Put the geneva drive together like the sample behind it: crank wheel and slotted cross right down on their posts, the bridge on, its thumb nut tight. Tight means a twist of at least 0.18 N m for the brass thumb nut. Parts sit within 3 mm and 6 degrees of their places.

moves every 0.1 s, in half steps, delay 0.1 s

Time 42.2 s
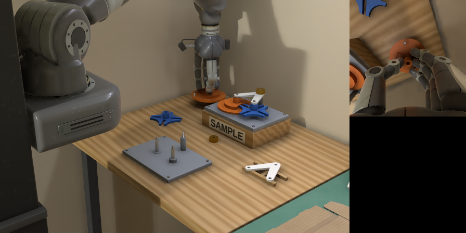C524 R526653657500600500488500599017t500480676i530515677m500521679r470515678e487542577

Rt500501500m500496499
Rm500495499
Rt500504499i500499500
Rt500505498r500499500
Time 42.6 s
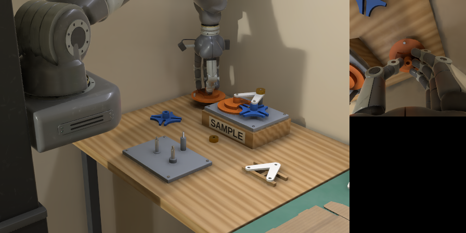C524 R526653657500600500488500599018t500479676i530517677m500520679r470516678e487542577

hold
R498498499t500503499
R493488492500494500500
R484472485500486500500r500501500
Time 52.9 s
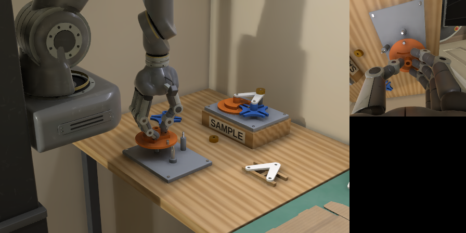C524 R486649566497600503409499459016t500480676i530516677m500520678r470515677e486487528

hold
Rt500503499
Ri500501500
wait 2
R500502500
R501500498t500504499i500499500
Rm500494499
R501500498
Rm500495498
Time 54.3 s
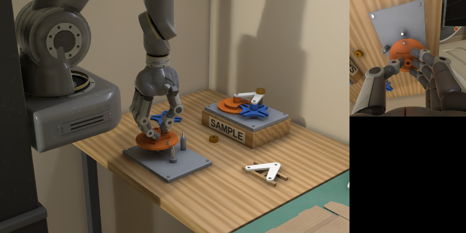C524 R487649566497600503409498459017t500479676i530515677m500520678r470515677e487488529

Rt500503499m500494498
Rt500504499i500499500
Rt500505499
hold
Rt500504499
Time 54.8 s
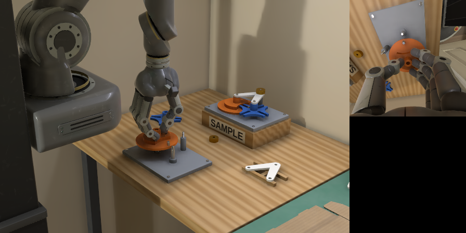C524 R487649566497600503409498459016t500480676i530515677m500520678r470515677e487488529

Rt500503499i500501500
Rt500502499m500495498
Rt500501500m500496499
Rr500501501
R500502500t500502499
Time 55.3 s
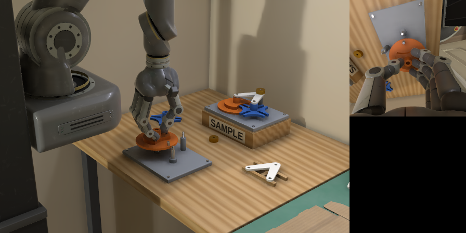C524 R487649566497600503409498458017t500479676i530516677m500520679r470516677e487488529

R500504500
R500506500t500502499
R500510500
R500512500
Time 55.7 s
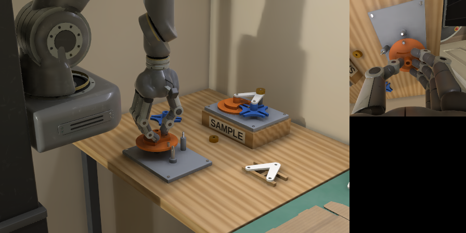C524 R487651566497600503409498458017t500479676i530516677m500520679r470516678e487489530

R500512500
R498510499
R498510499501502498500
R500512500
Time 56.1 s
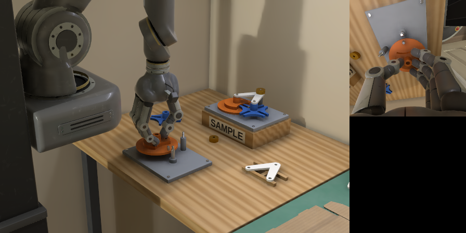C524 R487653566497600503409498459017t500479676i530516677m500520679r470516678e488490533

R500512500
R500512500
R498512499
R498508499
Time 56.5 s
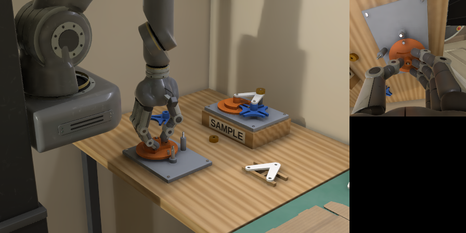C524 R486656566497600503409499459017t500479676i530516677m500520679r470516678e487492537

R500506500
hold
hold
Rt500503499
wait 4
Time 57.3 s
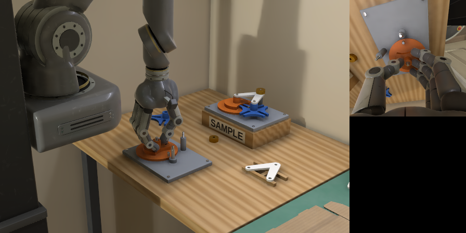C524 R486657566497600503409499459017t500479676i530516677m500520679r470516678e487493538

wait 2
R500502500500502500500
hold
R500502500500502500500
Rm500495498
hold
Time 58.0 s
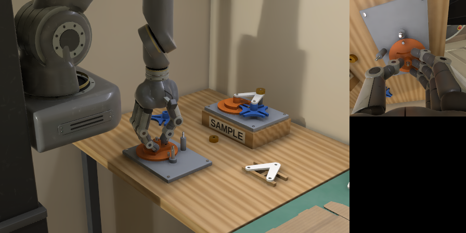C524 R487657566498600503408499461017t500479676i530516677m500520679r470516678e487493538

hold
Rt500502500m500498500
Rt500501500m500500501
Rt500498500i500502500m500502500r500502500
Rt500497500i500503500m500503500r500503500
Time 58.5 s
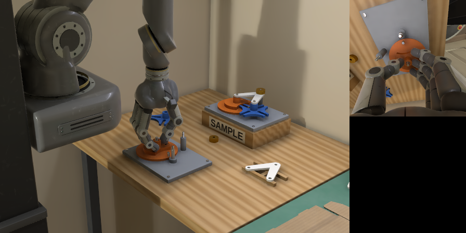C524 R487657566498600503408499461018t500479676i530516677m500521679r470517678e487493538

Rt500495500i500505500m500504500r500505500
Rt500491500i500509500m500508500r500510500
Rt500486500i500511500m500512499r500511500
Rt500486500i500509501m500512499r500509500
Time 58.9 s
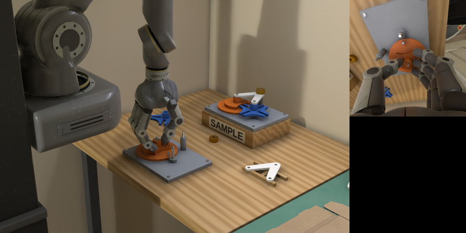C524 R486657566498600503408499461028t500474676i530523677m500525678r470524678e487493538

Rt500489500m500509500
Rt500493500i500504501m500501500
Rt500501500m500497500
Rt500505500m500496500
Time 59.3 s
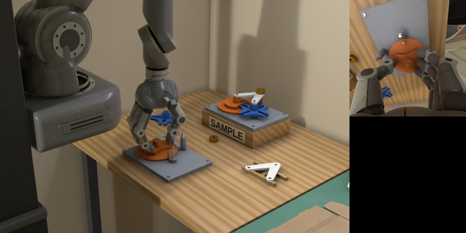C524 R487657566498600503408499461048t500462676i530529678m500534678r470530678e487493538

Ri500503500
hold
Rm500499500
R500494500i500501500
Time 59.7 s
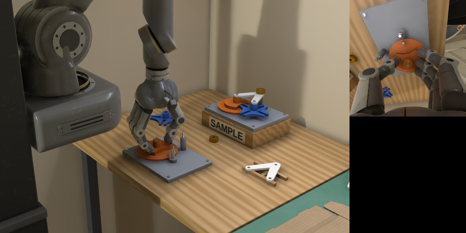C524 R486657566498600503408499461041t500467676i530532678m500531678r470531678e487493539

R500484500i500499500
R498474499
R501464498e496476461
R501462498i500499500e497478459
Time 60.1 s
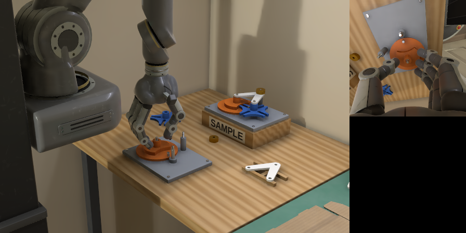C524 R486652566498600503408499461040t500467676i530531678m500531678r470531678e486489533

R500470500e497484465
R502482501e499492479
R500494500499500502500e502498491
R500500500e501500498
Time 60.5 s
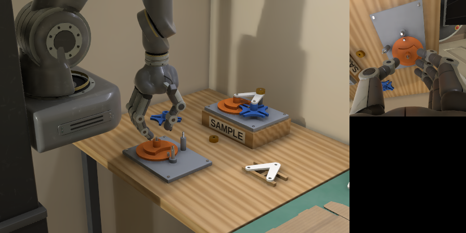C524 R486647566497600503408499461040t500467676i530531678m500531678r470531678e485486527

hold
hold
hold
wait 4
R501496518498506499500
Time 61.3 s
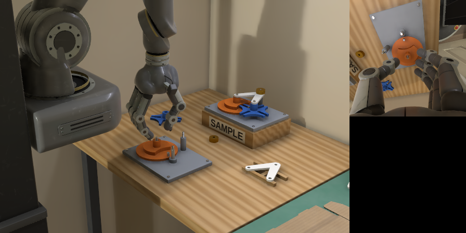C524 R487647566497600503408499461040t500467676i530531678m500531678r470531678e485487527

R500490538497512498500
R500488558497520498500
R504490569495526496500
R506496569497528498500
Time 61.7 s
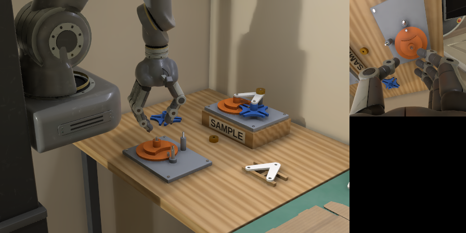C524 R487645578500600500403500475040t500467676i530531678m500531678r470531678e483488533

R506500566500530500500
R507504565500530500500
R507504565500530500500
R505504565500530500500
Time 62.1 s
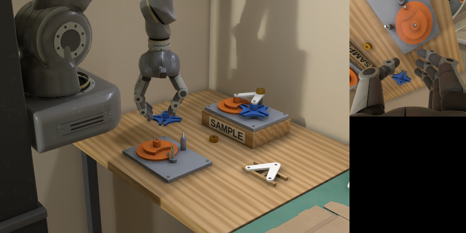C524 R488646593499600500400499498040t500467676i530531678m500531678r470531678e483493541

R505504565501530498500
R505504565501530498500
R505504565500532500500
R506504566500530500500
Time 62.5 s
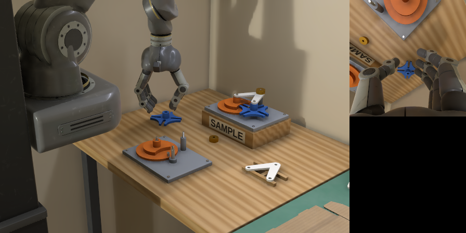C524 R489647607500600499403500522040t500467676i530531678m500531678r470531678e482498550

R505504565501530498500
R505514565501528498500
R504524562503526500500
R504528549503520500500
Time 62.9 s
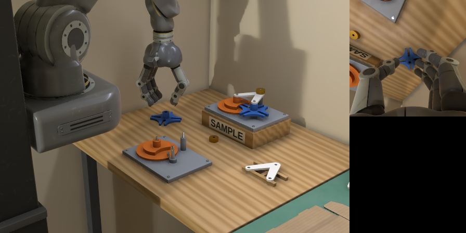C524 R490650622500600500410500543040t500467676i530531678m500531678r470531678e481506559

R505524532501514498500
R500514516
hold
R502498501502500501500
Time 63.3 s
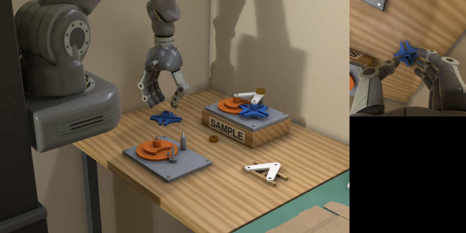C524 R491654627500600500413500549040t500467676i530531678m500531678r470531678e481510563

R501498498
hold
hold
hold
hold
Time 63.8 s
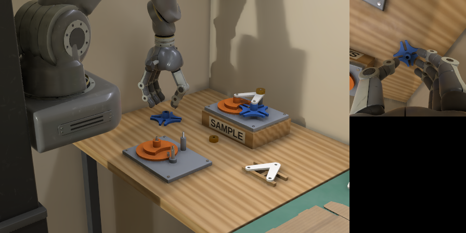C524 R491653626500600500413500549040t500467676i530531678m500531678r470531678e481510562

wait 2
R500506500t500503500i500497500m500497500r500497500
R502514501i500499500m500499500r500498500
R503522500t500509498i500496499m500496499r500495499
R501526498t500502500i500499500m500499500r500498500
